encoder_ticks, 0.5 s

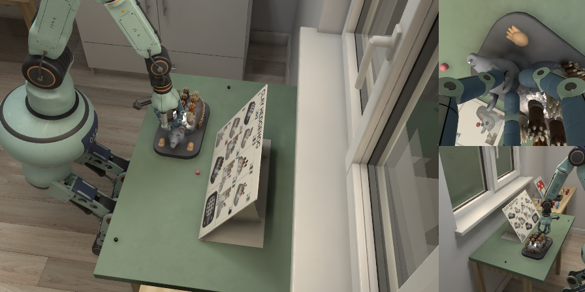R joints -3 10 136 -20 20 -69, 323 -6 102, 9 -10 -99, -1 99 -10, 20, tips 0 -19 147, 15 8 146, -15 9 146. Torso joints 205. Base. Camera 587 -961 1210, -6 62 -78, 99 13 2
2011,2158,3600,1823,2270,1261,20,0,-19,147,15,8,146,-15,9,146,205,0,0,2048

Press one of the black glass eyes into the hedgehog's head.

2009,2125,3596,1852,2307,1231,21,0,-19,147,16,9,146,-15,9,146,205,0,0,2048
